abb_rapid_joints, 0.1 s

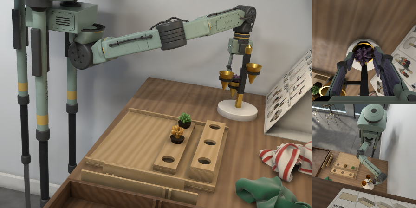R joints 17 111 -90 69 105 -101 121, 803 180 135, 3 -10 -99, 93 36 0, 46. Torso joints 620. Base. Camera 771 -1388 619, -17 91 -39, 97 22 9
MoveAbsJ [16.5,111.1,-89.6,68.7,104.7,-101.2,121.4], vmax, fine, tool0;
g_MoveTo 45.8;
Set_torso [620.2];
Set_base [0.0,0.0,0.0];

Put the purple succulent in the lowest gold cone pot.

g_MoveTo 64.0;
